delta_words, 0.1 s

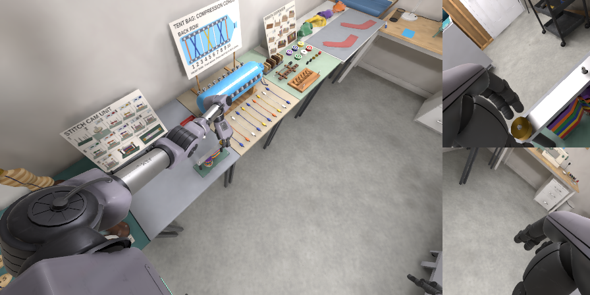R 509 587 -156, 0 100 0, 71 0 71, 96, tips 15 -12 123, 26 105 124, 5 106 125, -16 106 122, -40 102 103. L 2 788 454, -1 100 0, -54 -1 84, 40, tips 15 -19 125, 23 -74 126, 5 -74 125, -12 -41 60, -27 -39 55. Base. Head 45 62. Camera 916, 0 88 47, 100 0 0

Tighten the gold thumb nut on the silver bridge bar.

L right 0 open 2t500501500i500499500m500499500r500501505l500501504 B500500500 E501499
